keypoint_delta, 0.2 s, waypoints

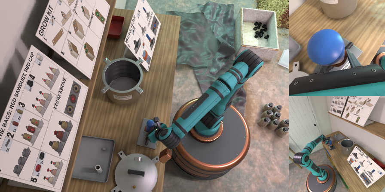R 61 1467 527, -40 78 48, 77 0 64, 57. Base. Camera 1546, 2 89 45, 100 -2 0

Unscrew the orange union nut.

R528502549498500389397500421 B500499500
